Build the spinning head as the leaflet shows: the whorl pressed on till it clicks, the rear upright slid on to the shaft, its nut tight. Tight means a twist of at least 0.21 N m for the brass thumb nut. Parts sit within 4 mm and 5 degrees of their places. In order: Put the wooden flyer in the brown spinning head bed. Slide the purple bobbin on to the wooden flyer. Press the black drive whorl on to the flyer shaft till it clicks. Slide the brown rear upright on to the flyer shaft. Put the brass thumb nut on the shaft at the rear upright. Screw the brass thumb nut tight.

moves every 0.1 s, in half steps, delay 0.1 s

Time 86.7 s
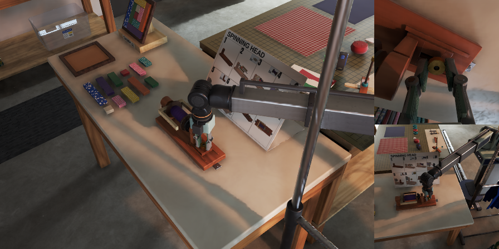C544 R498738470500600499584500446026e522681464

R500500502500648500500
R500500502502634500514
R502500502502556500511
R502500502500466500500
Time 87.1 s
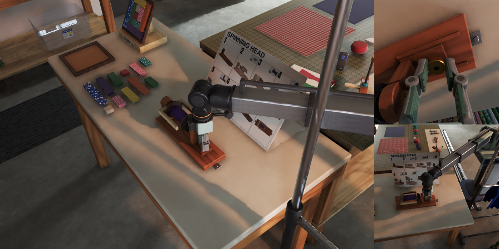C544 R497738471500600500518500402026e522681464

R502500502500394500500
R500500500500362500500
R500500500500354500500
R500500500500352500500
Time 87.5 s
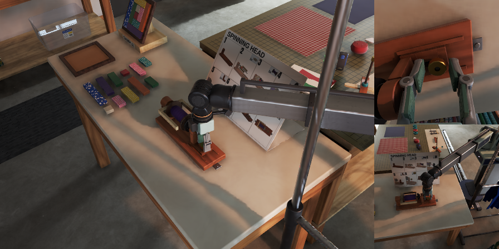C544 R498738471500600500550500413037e522681464

R500500500500352500500
R500500500500352500500
R500500500500352500500
R500500500500352500500
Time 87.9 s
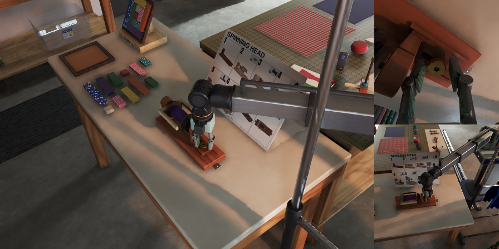C544 R498738471500600500598500479037e522681464

R500500500500352500500
R500500500500352500500
R500500500500352500500
R500500500500352500500
